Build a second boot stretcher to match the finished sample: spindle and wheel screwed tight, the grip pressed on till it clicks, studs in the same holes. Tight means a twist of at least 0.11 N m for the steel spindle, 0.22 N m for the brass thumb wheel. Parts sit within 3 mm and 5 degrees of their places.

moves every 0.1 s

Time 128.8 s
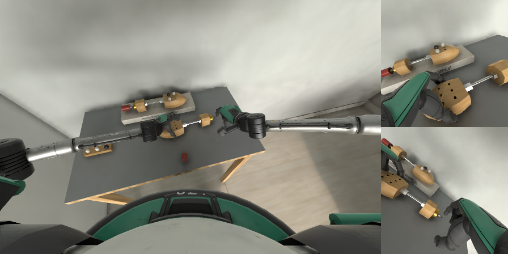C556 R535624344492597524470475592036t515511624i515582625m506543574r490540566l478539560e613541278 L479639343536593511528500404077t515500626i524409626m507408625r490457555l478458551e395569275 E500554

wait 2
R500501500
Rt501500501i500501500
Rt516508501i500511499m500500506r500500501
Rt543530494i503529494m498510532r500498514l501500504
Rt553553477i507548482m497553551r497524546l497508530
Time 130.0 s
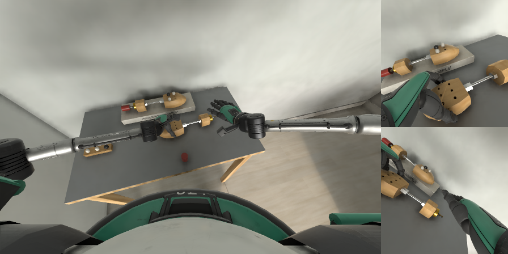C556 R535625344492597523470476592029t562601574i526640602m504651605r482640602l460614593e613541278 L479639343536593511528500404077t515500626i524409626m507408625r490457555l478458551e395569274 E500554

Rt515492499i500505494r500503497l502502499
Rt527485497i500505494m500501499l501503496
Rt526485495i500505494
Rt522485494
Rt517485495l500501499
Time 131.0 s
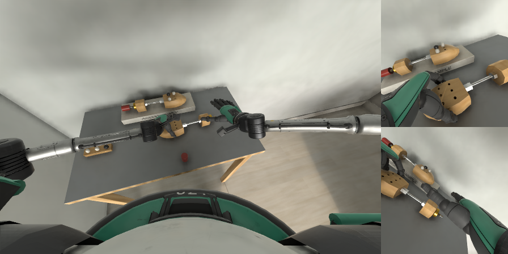C556 R535625344492597523470476592074t610559560i527644596m504653602r482645597l460623585e613541278 L479639343536593511528500404077t515500626i524409626m507408625r490457555l478458551e395569274 E500554

Rt510477490
Rt508476489
Rt506476489
R500502500t504480490
R500513501
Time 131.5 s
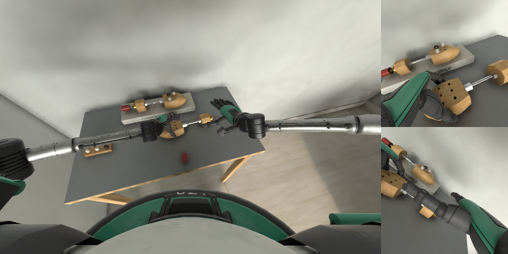C556 R535625344493597523470476592096t623525544i527644597m504653602r482645597l460623585e613542278 L479639343536593511528500404077t515500626i524409626m507408625r490457555l478458551e395569274 E500554

R500525501
R500533502
R501534502
R500530501e491515505
R500523501e492511505
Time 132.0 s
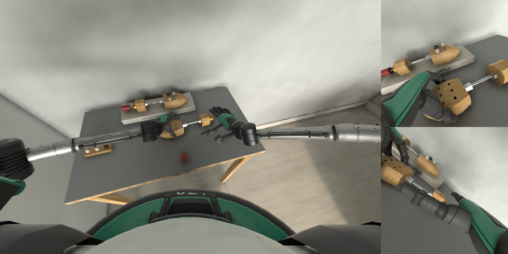C556 R535639345493597523470476592096t623519541i527644597m504653602r482645597l460623585e608550280 L479639343536593511528500404077t515500626i524409626m507408625r490457555l478458551e395569274 E500554

R500513501
hold
hold
hold
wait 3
R501504498
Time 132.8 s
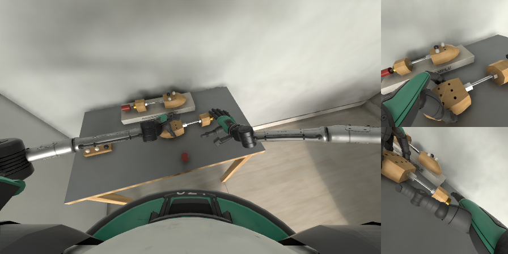C556 R535643345493597523470476592096t623519541i527644597m504653602r482645597l460623585e607552281 L479639343536593511528500404077t515500626i524409626m507408625r490457555l478458551e395569274 E500554

R502508497
R502516494 Lt500460498
R502520493
R502516494i500498502
R501509496499500500500i500492510
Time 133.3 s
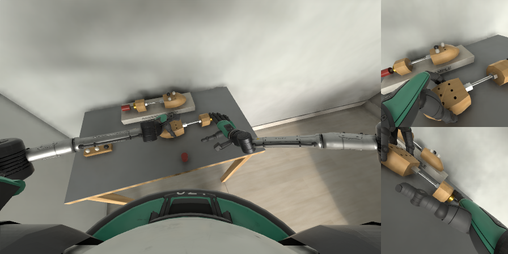C556 R536649343492597525470474592096t623519541i527651587m504653602r482645597l460623585e607556279 L479639343536593511528500404077t515500626i524409626m507408625r490457555l478458551e395569275 E500554

Ri500488515
Ri501488515
Ri502488515
hold
R501506498i503488515
R498507505
R494509512
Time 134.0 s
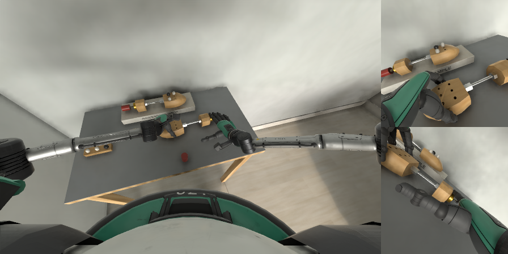C556 R536649344491596526471473592096t623519541i529649589m504653602r482645597l460623585e606557279 L479639343536593511528500404077t515500626i524409626m507408625r490457555l478458551e395569275 E500554

R492510516i500488514e485501515
R491511517i499488514
R491511517i498487514
R491511516i497487513
R492511516i498488511
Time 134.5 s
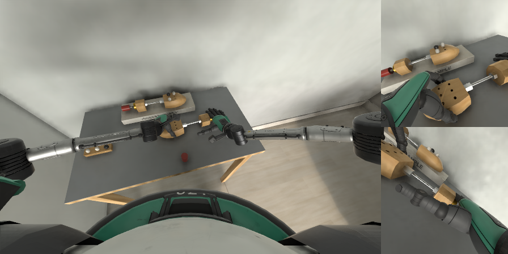C556 R531652354491596525471473592096t623519541i525640601m504653602r482645597l460623585e599558285 L479639343536593511528500404077t515500626i524409626m507408625r490457555l478458551e395569275 E500554

R492510516i500494506
R494503512i502502499
R497494505i504508492
R504485489i506512486e511486499
R511480475i505511486e522482490
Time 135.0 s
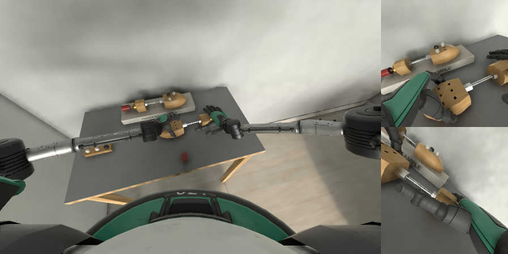C556 R530650357492597523470475592096t623519541i528643597m504653602r482645597l460623585e598557288 L479639343536593511528500404077t515500626i524409626m507408625r490457555l478458551e395569274 E500554

R516481466i503509487
R515484468i498500500
R510494479i496495507
R504504490i496494509
R502515494i498496505
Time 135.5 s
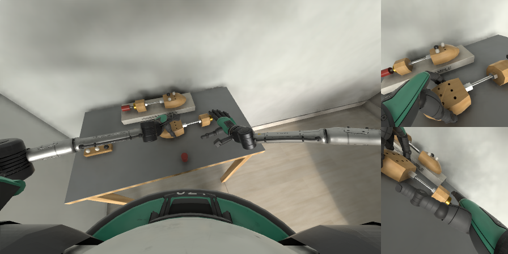C556 R535645344492597524470475592096t623519541i527646594m504653602r482645597l460623585e607553280 L479639343536593511528500404077t515500626i524409626m507408626r490457555l478458551e395569275 E500554

R501520494
R498517502i500498502
R495512511i500492510e488505511
R493510517i501488514
R492509518i501488514
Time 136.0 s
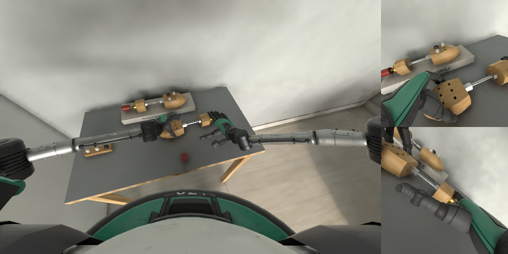C556 R534650347492596525470473592096t623519541i527648590m504653602r482645597l460623585e603557283 L479639343536593511528500404077t515500626i524409626m507408626r490457555l478458551e395569275 E500554

R492510517i502487514
R492510517i503491510
R492509517
R492509516i502496506
R493502513i500498503
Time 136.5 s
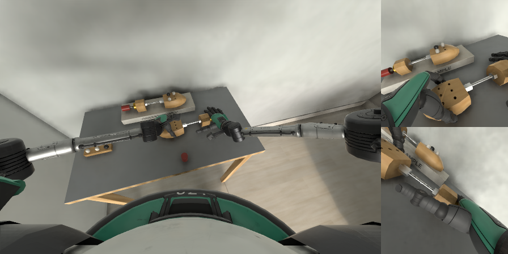C556 R530653357491597524471474592096t623519541i528639602m504653602r482645597l460623585e596559287 L479639343536593511528500404077t515500626i524409626m507408626r490457555l478458551e395569275 E500554

R496494506i498502498e496491508
R504486490i497508491e510486499
R511480474i496509489e523484488
R516480466i498508490e528485481
R515484468i501501498e524489481
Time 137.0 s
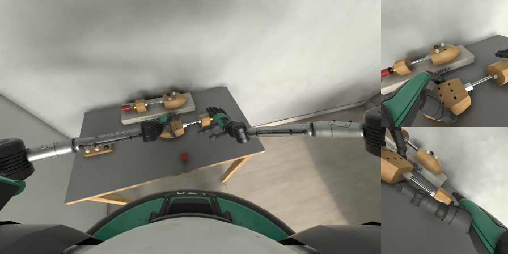C556 R533646350492597524470475592096t623519541i524647593m504653602r482645597l460623585e603553284 L479639343536593511528500404077t515500626i524409626m507408626r490457555l478458551e395569274 E500554

R510494479i502498503
R504505490i502496505
R502515494
R501520495
R499517502i500498502
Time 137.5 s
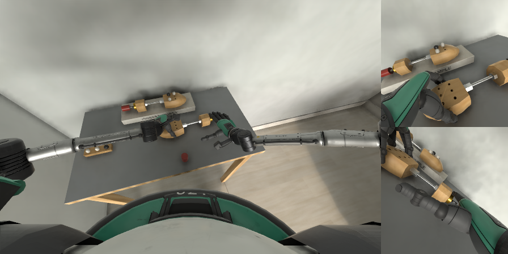C556 R536648343492597524470475592096t623519541i527648591m504653602r482645597l460623585e606555280 L479639343536593511528500404077t515500626i524409626m507408626r490457555l478458551e395569274 E500554

R495512511i500492509
R493510517i501488515 L500503500
R492510518i502487514e484502515
R492510517i503488513
R492510516i503488512
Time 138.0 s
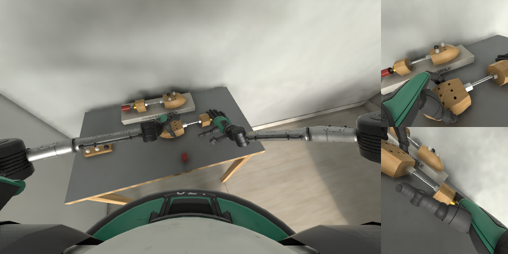C556 R533651351491596525471474592096t623519541i527643597m504653602r482645597l460623585e600557285 L479639343536593511528500404077t515500626i524409626m507408626r490457555l478458551e395569275 E500554

R491509516i503493508
R491509516i502496505
R493502513i500499502
R496494505i498505495
R504486490i497511487
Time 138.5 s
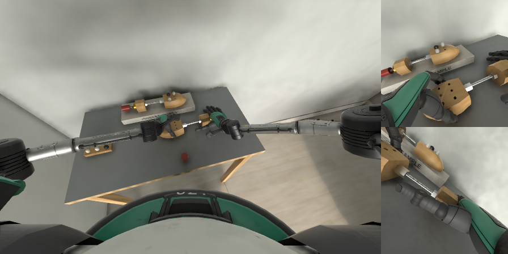C556 R529652358492597523470475592096t623519541i528638603m504653602r482645597l460623585e596558289 L479639343536593511528500404077t515500626i524409626m507408626r490457555l478458551e395569274 E500554

R511480475i496510488e523483489
R516480467i497508489e527483484
R515484468i501500500
R510494479i502496505
R504504490i502495507
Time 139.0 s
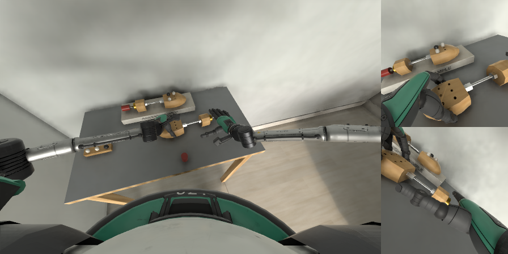C556 R535644345492597524470475592096t623519541i526647593m504653602r482645597l460623585e607551281 L479639343536593511528500404077t515500626i524409626m507408626r490457555l478458551e395569275 E500554

R501515494
R502520493i501498502
R502515495
R501509496i502496505
Ri501489513
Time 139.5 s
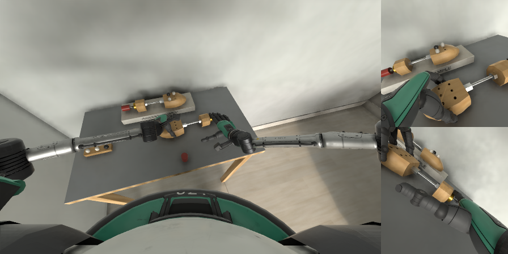C556 R536649343492597525470474592096t623519541i527650587m504653602r482645597l460623585e606555280 L479639343536593511528500404077t515500626i524409626m507408626r489457555l478458551e395569275 E500554

Ri502488515
R500505499i503488515
R498507505i503488514
R494509512i502488514
R492511516i501488514e484502515
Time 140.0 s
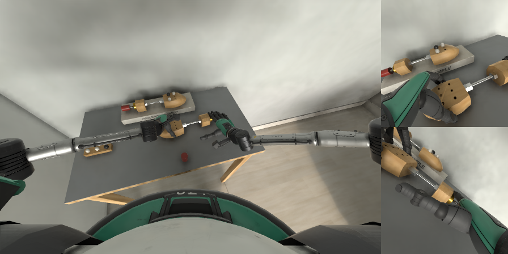C556 R534650347491596526471473592096t623519541i528646593m504653602r482645597l460623585e604556281 L479639343536593511528500404077t515500626i524409626m507408626r489457555l478458551e395569275 E500554

R492511516i500488513
R492510516i500488512
R491511516i499489511
R491510517i499493508
R491509516i499496505
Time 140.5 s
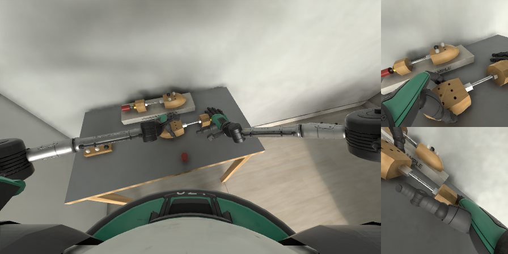C556 R530653357491597525471474592096t623519541i526638603m504653602r482645597l460623585e597558287 L479639343536593511528500404077t515500626i524409626m507408626r490457555l478458551e395569275 E500554

R494502512i500500501
R497494505i501507493
R504485490i502512486e510486499
R511480475i502509489e523482490
R516481467i502505493e528484483
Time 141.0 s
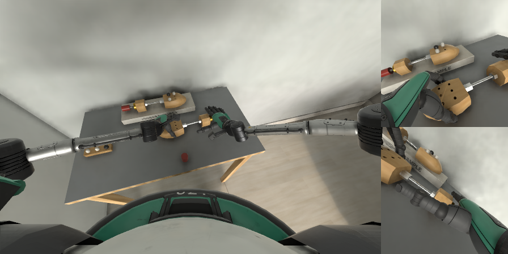C556 R532647352492597524470475592096t623519541i527647593m504653602r482645597l460623585e600554287 L479639343536593511528500404077t515500626i524409626m507408626r490457555l478458551e395569274 E500554

R515485468i500501498
R510494479i499499501
R504504490i499499502
R502515494
R501520494i500501499
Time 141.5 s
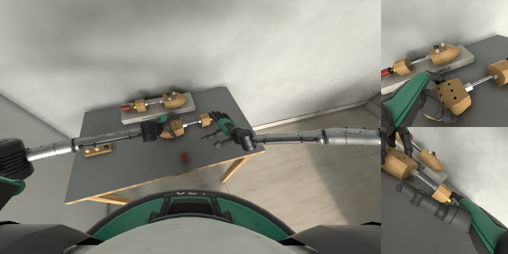C556 R536648343492597524470475592096t623519541i527648592m504653602r482645597l460623585e607553281 L479639343536593511528500404077t515500626i524409626m507408626r489457555l478458551e395569274 E500554

R498516502i500499501
R495512511i500496505
R493510517i501493509e485503514
R492509519i502488515
R492508519i503488514
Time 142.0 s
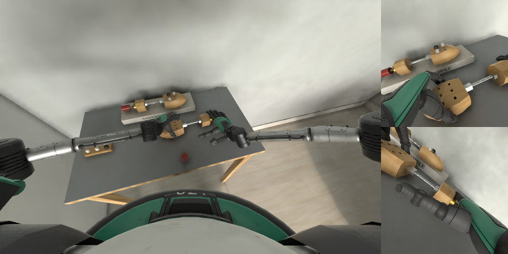C556 R533651350491596525470474592096t623519541i527647592m504653602r482645597l460623585e601556284 L479639343536593511528500404077t515500626i524409626m507408626r490457555l478458551e395569275 E500554

R492509518i503487513
R492510517i502487512
R492509516i500492508
R493502512i498497505
R496493505i496502500
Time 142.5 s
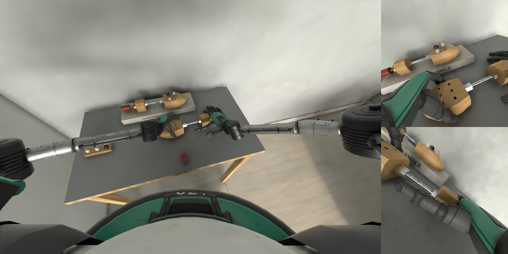C556 R529652358491597524471475592096t623519541i527635606m504653602r482645597l460623585e595558289 L479639343536593511528500404077t515500626i524409626m507408626r490457555l478458551e395569274 E500554

R504485489i496510490e510486499
R512480475i496507492
R515481467i499505494
R514485468i502504494
R510494479i504502498
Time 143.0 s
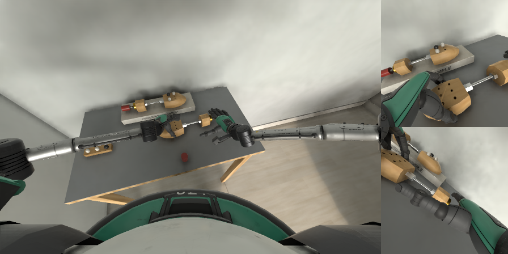C556 R535644345492597524470475592096t623519541i524645595m504653602r482645597l460623585e605552283 L479639343536593511528500404077t515500626i524409626m507408626r490457555l478458551e395569275 E500554

R505504490i503500500
R502514494e497506500
R501520494
R498517502
R495513511i501493508
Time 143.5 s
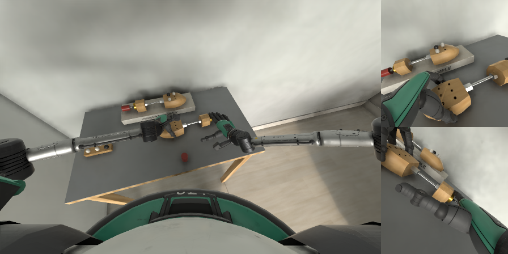C556 R535650345492596525470474592096t623519541i526649589m504653602r482645597l460623585e605555282 L479639343536593511528500404077t515500626i524409626m507408626r489457555l478458551e395569275 E500554

R493510517i502488515
R492509518i502488514
R491510517i503487514
R492511517i503487513e483503514
R491510516i502489510
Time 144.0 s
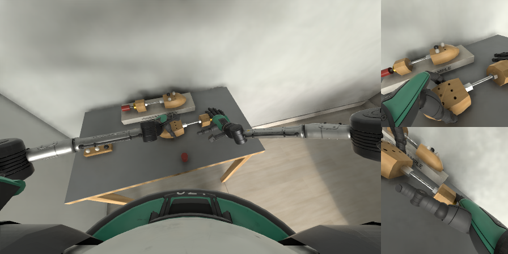C556 R531652355491596525471474592096t623519541i528638602m504653602r482645597l460623585e599557287 L479639343536593511528500404077t515500626i524409626m507408626r490457555l478458551e395569275 E500554

R491510516i501495505
R493502512i500502499
R497494505i499507494
R504485490i497512487
R511480475i496511486e523483489
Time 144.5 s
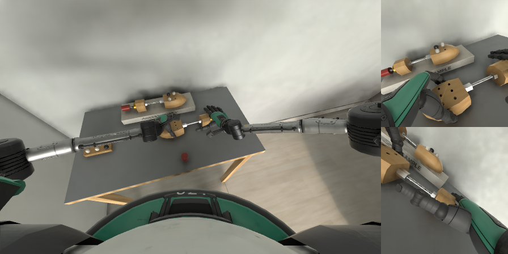C556 R531649355492597523470475592096t623519541i526645595m504653602r482645597l460623585e597556288 L479639343536593511528500404077t515500626i524409626m507408626r490457555l478458551e395569274 E500554

R515480466i498507491e527483483
R515485468i501499500e524487482
R510494479i503498503
R504505490i502496506
R502515494
